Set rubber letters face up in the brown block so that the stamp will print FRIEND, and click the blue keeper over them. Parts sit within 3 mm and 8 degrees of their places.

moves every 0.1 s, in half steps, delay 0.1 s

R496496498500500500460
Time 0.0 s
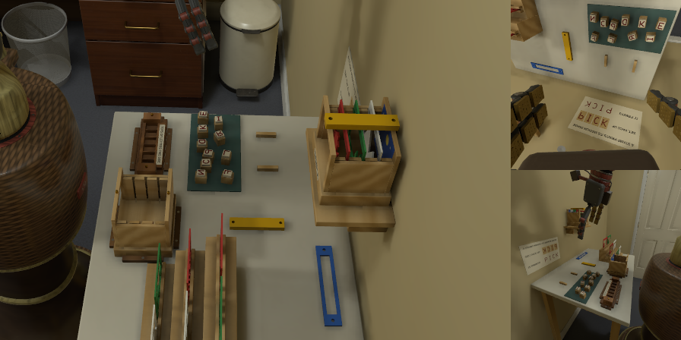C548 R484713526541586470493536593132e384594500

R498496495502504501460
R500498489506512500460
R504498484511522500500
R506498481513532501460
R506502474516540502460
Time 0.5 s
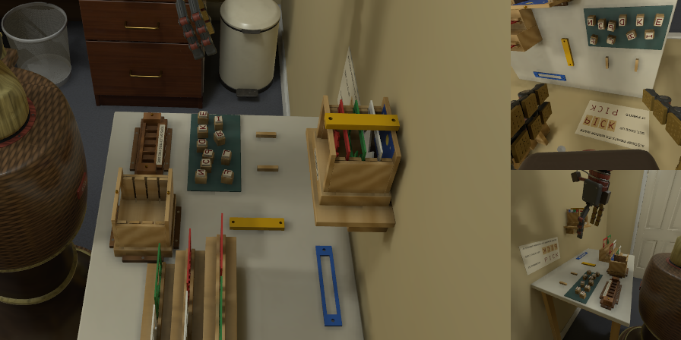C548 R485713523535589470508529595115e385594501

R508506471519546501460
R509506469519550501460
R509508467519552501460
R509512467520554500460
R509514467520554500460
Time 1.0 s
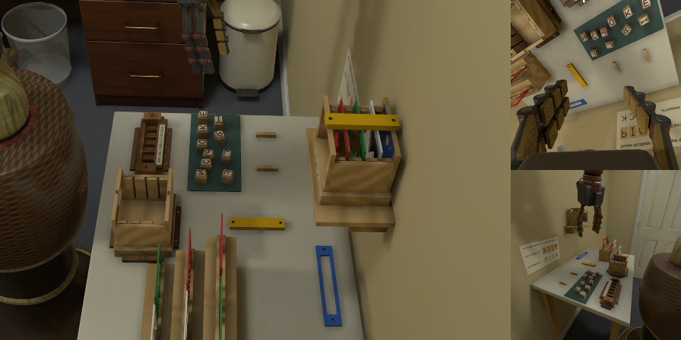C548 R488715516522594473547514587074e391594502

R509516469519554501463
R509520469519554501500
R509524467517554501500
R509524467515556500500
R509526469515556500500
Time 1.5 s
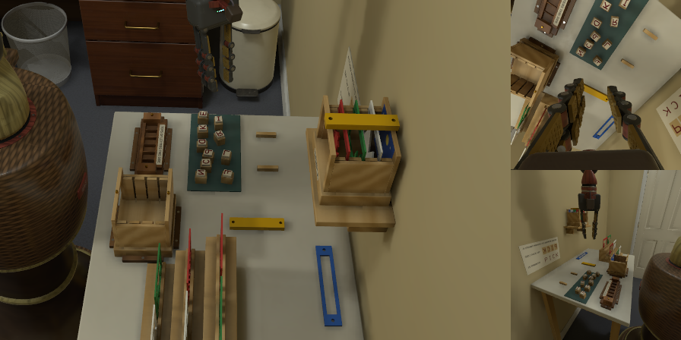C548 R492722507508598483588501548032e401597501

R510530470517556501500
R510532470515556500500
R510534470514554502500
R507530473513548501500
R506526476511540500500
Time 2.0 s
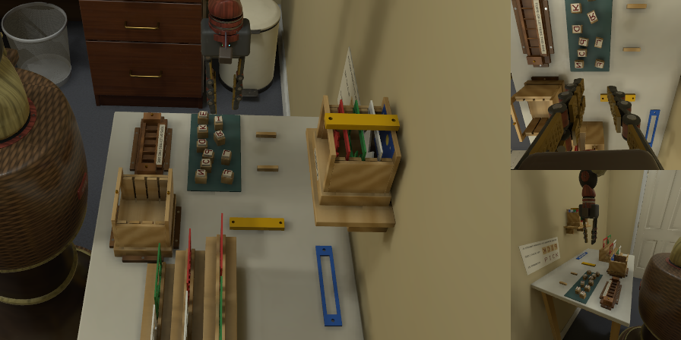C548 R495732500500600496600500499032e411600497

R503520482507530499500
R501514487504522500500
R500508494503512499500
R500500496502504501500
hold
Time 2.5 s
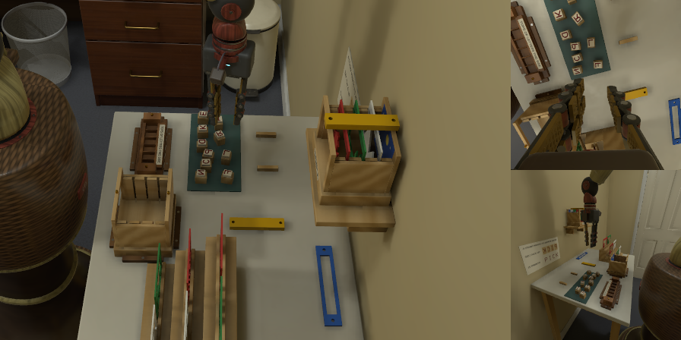C548 R496736497500600500598500481032e414602496

hold
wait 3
R497496497
R495494496
hold
hold
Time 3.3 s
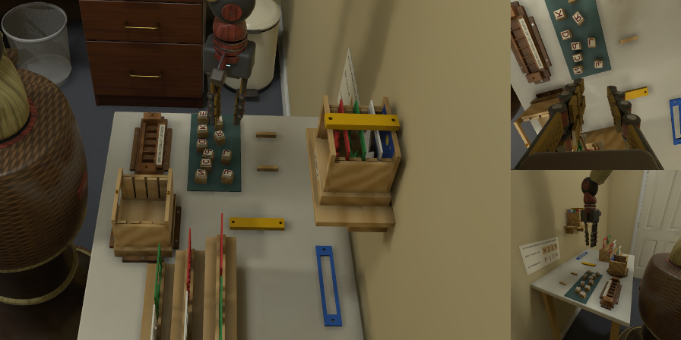C548 R496735497499600500598501481032e414602495

hold
R498498499
R498504499e504512502
R498516499e502524501
R496532498e504538500
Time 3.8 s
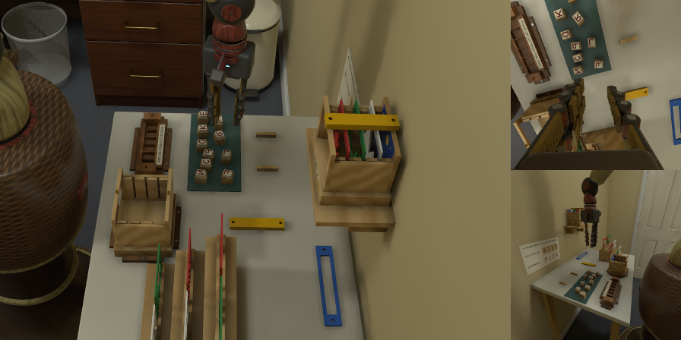C548 R496737497500600500598501481032e414604496

R499542497e506546500
R499552497e509552499
R498554499e511552500
R496548498e506548500
R496542498e504546500
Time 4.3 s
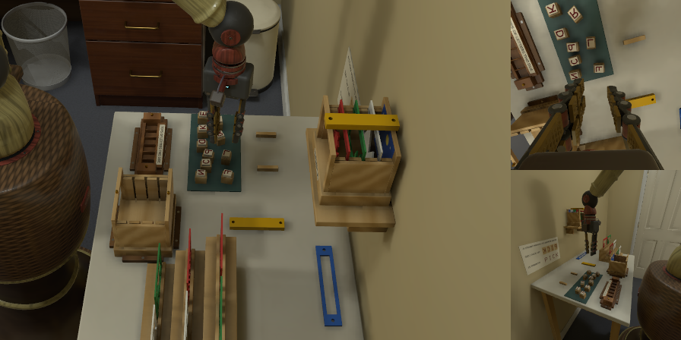C548 R496751497499600500598501481032e415617496

R496540498e504546500
R498540499e504546500
R499540497e504546500
R499540497e504546500
R496538498e502544501
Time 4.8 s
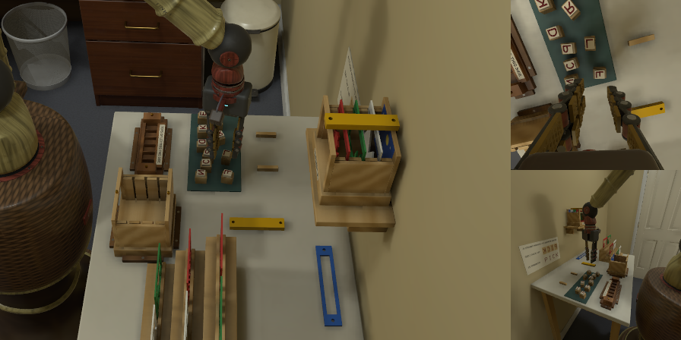C548 R496763497500600500598501481032e415629496

R496528498e497540501
R498514499e500526500
hold
hold
hold
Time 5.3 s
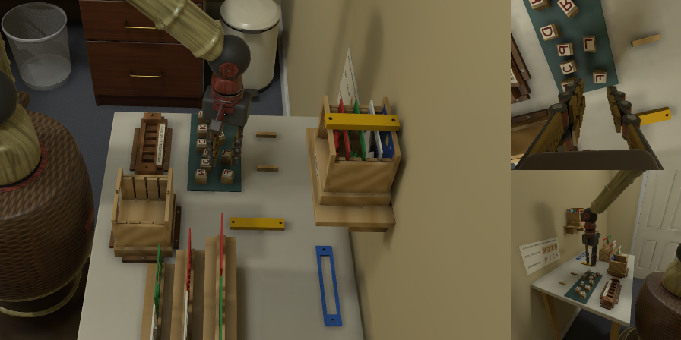C548 R496767497500600500598500481032e413634496

hold
hold
R500508500
R504518502501500498500
R507528505
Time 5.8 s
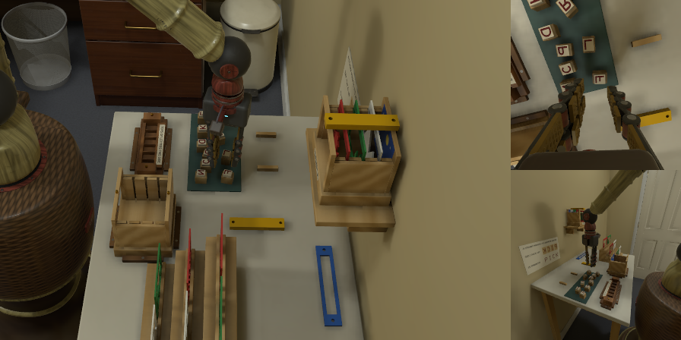C548 R496769497500600500598500481032e414635496

R507530505
R504530502
R502524501
R500520500
R498516499498500499482
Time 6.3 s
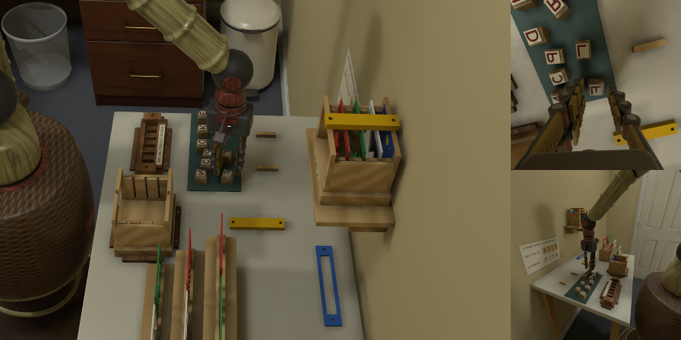C548 R498777498500600500598500481032e420638496

R497510497
R499504497501500498500
hold
hold
hold
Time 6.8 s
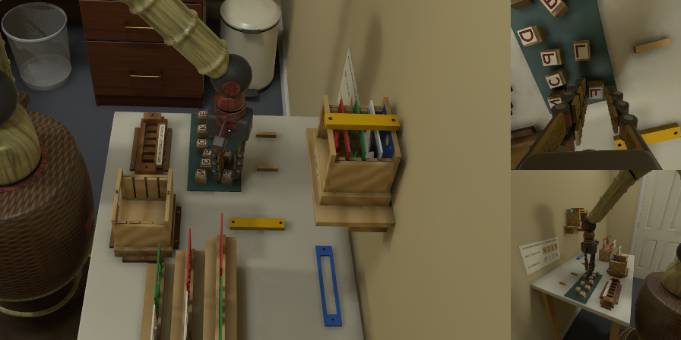C548 R498780498501600500598499481020e421639496

hold
hold
hold
R496480498
R496460498500502500500
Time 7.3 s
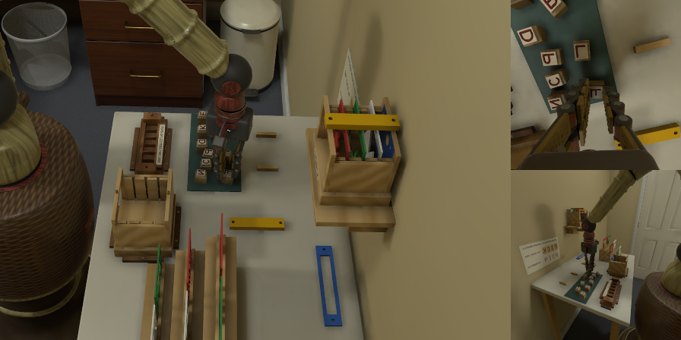C548 R498779498501600500598499481018e421639496

R494440500500510500500
R487434501500520500500
R475450503500542500500
R461476505501564503500
R456492506502576501500
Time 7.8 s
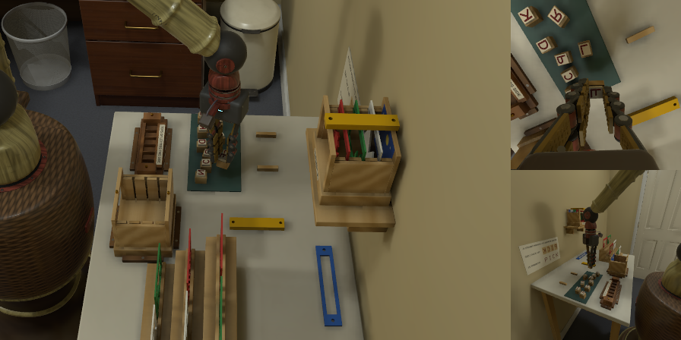C548 R493766499501600500588499452018e410633496

R456496506500578500500
R456496506500578500500
R456496506502578501500
R455498505502576501500
R455498505502576501500
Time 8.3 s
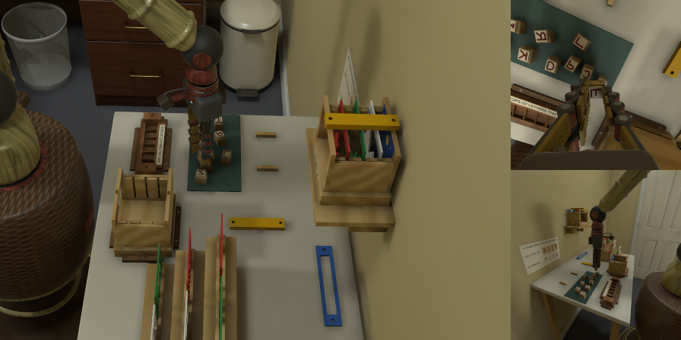C548 R481766501501600500533500406018e400630496

R456496506500578500500
R456496506500578500500
R456496506502578501500
R456496506502578501500
R456496506501578503500
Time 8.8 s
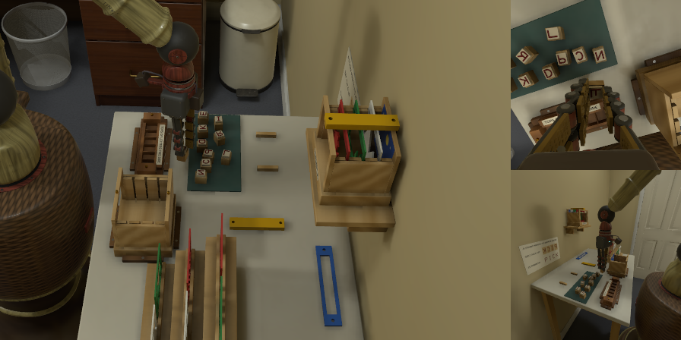C548 R470766503501600500461500408018e391629496

R455498505499578502500
R455498505500576500500
R456496506500576500500
R456496506502576501500
R458500506502574501500
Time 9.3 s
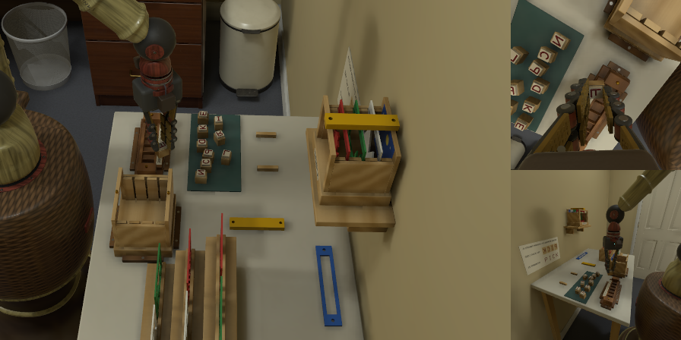C548 R459766505500600500413500450018e383628496

R464506504500564500500
R471512503500552500500
R480520502500534500500
R489524500500518500500
R494516498
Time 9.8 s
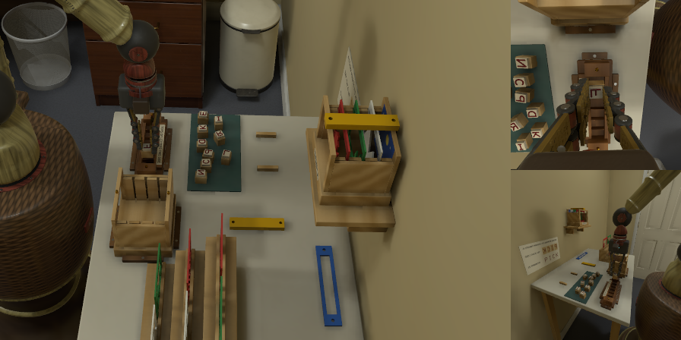C548 R452770506500600500400500496018e378628495

hold
hold
hold
R498502499
R496506498
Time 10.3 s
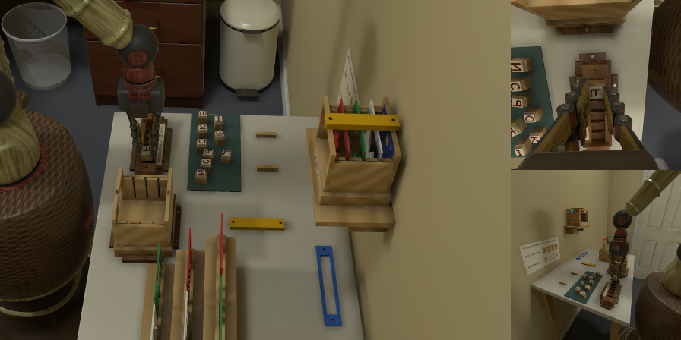C548 R452772506500600500400500497018e380628496

R496508498
R499506497
R499508497
R498508499
R496508498
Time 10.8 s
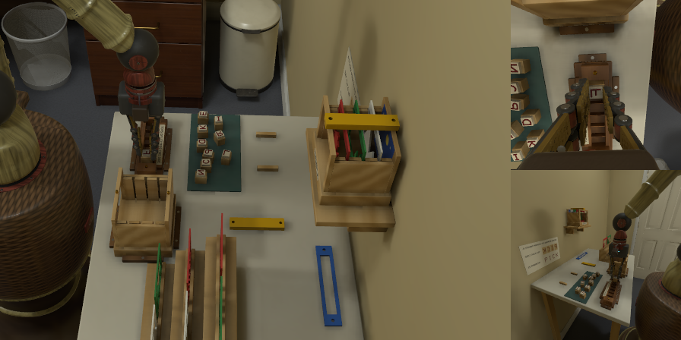C548 R452775506500600500400500497018e382629496

R496506498
R498508499
R499508497
R499508497
R498506499
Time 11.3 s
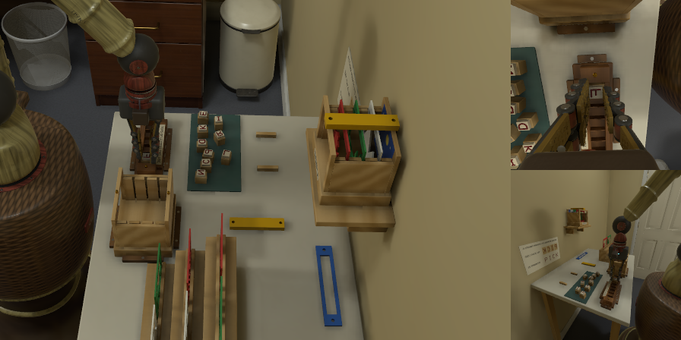C548 R452777506500600500400500497018e384630496

R498502499
hold
hold
R496498498502500501513
hold
hold
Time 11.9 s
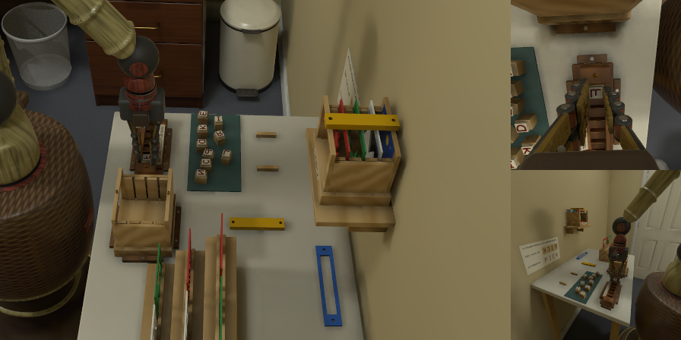C548 R451778506500600500400500497018e385630496

hold
hold
hold
hold
hold
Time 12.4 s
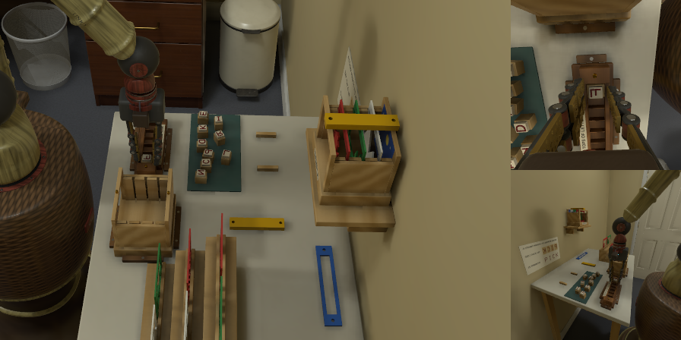C548 R451778506500600500400500497031e385630496

R499488497
R501472498
R507462503500488500500
R519462512500470500500
R533474520500454500500
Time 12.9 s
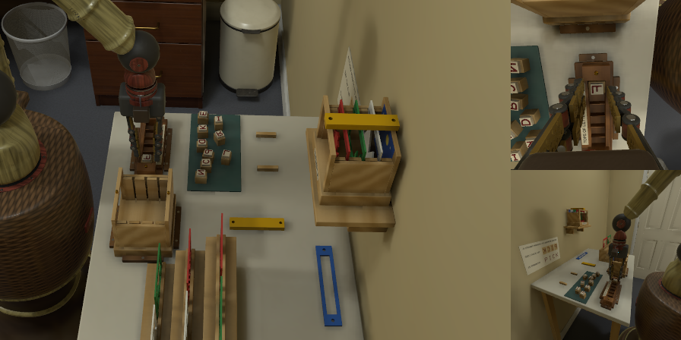C548 R453773507500600500400500490031e382628496

R546486524500440500500
R551494528500430500500
R551496528501428498500
R549496527501428498500
R549496529500428500500
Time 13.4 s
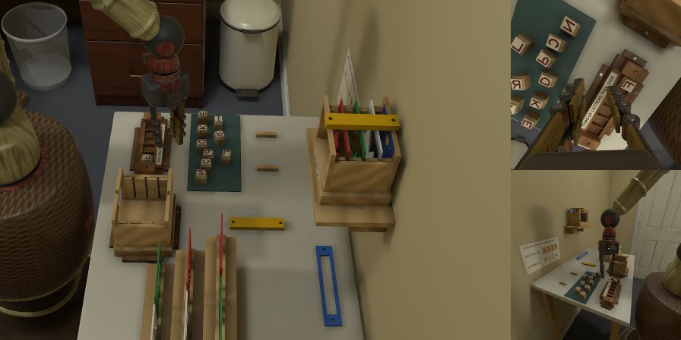C548 R466770514500600500423500436031e393629499

R550498530502428501500
R551498528503428499500
R551496528501428498500
R551494528501428498500
R549496527501428498500
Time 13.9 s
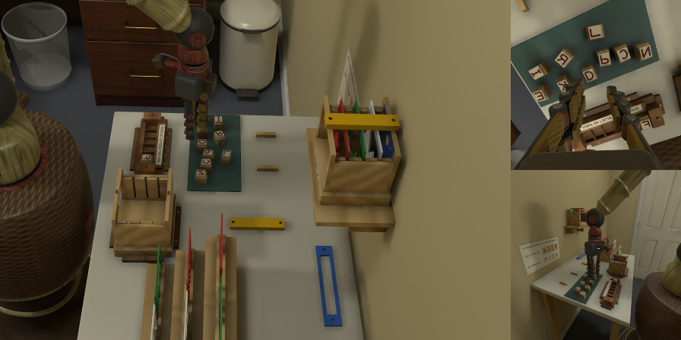C548 R479770522500600500475500403031e404632502

R548496526501430498500
R544498525500438500500
R536502522500448500500
R526510515503462499500
R514516508503478499500
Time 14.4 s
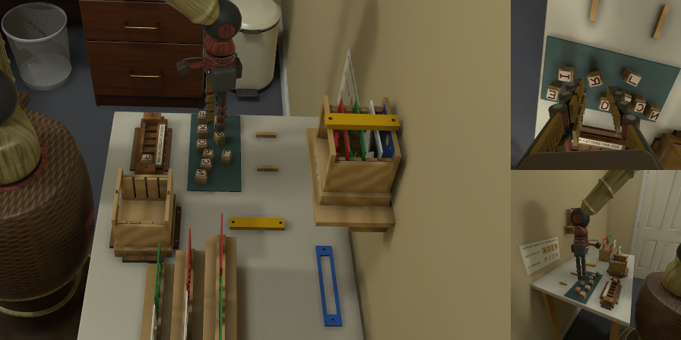C548 R493771529499600499538500407031e416636507

R504516502501490498500
hold
hold
hold
hold
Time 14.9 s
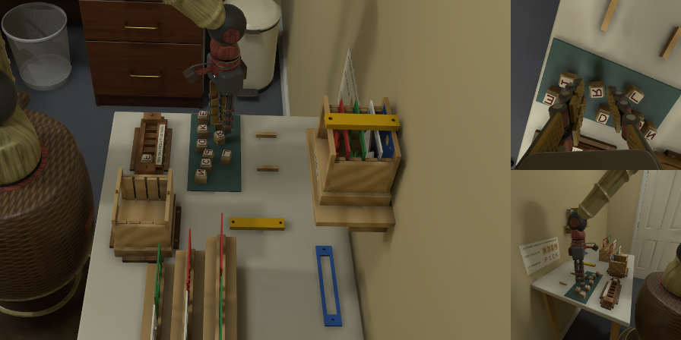C548 R494774530500600500544500410031e418637508

R499508497
R499520497
R497524497
R497518497500498500483
R496510498
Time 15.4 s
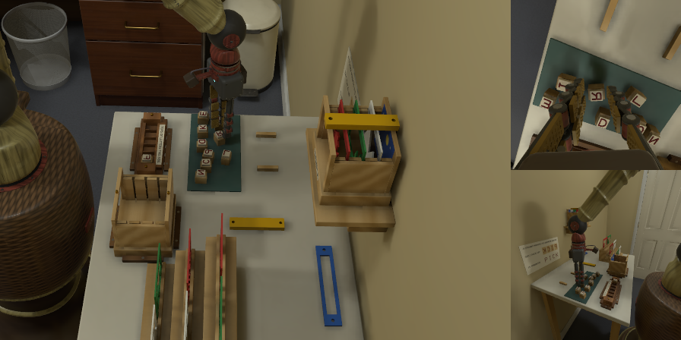C548 R494778530500600500544500410031e420638508

R498502499
hold
hold
hold
hold
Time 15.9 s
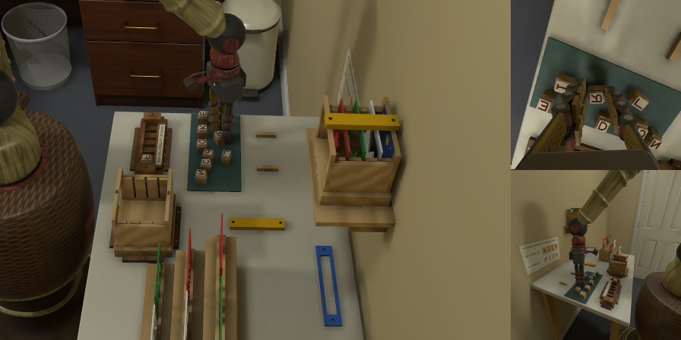C548 R494779530500600500545500411020e421639508

hold
hold
R498482499500500500495
R499466497
R497448497
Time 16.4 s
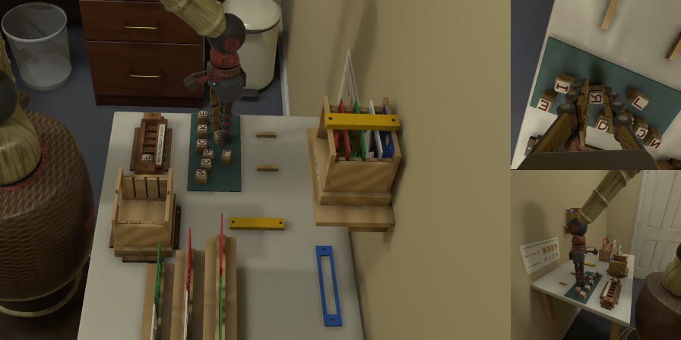C548 R494777530500600500545500411018e419638508

R489440495500494500500
R462448486500474500500
R433466474500452500500
R416482467500438500500
R411492465499434502500
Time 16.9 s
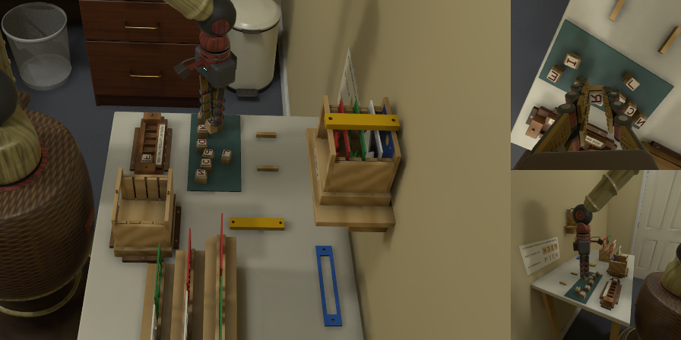C548 R484766526501600500566500425018e403631503

R411498465499432502500
R411498465499432502500
R412498466499434502500
R418498468499438502500
R431506473499448502500e450500485
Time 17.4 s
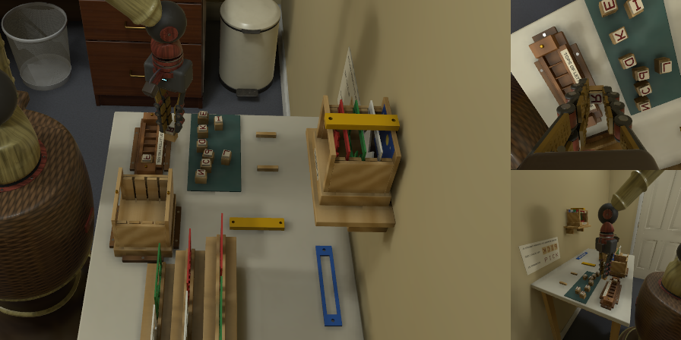C548 R461766517501600500598499478018e383627497

R448514480499460502500e469504491
R470520488499478502500e494506498
R490520494499492502500
R496514498
R498502499
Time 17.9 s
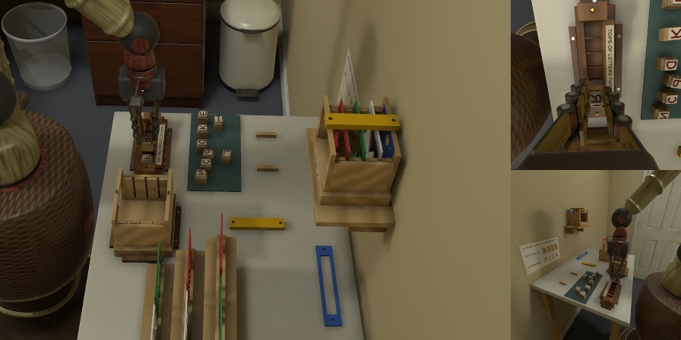C548 R451770514500600500600500503018e380628496

hold
hold
hold
hold
hold
